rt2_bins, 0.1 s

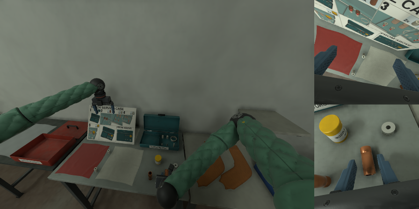R 493 -75 30, 70 -11 -71, -15 -99 0, 41. L 820 353 285, 0 0 -100, 0 -100 0, 110. Camera 155 -1 717, 87 -4 -49, -5 -100 0

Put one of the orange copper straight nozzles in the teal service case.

0 128 128 127 128 128 128 160 128 128 128 128 128 128 0
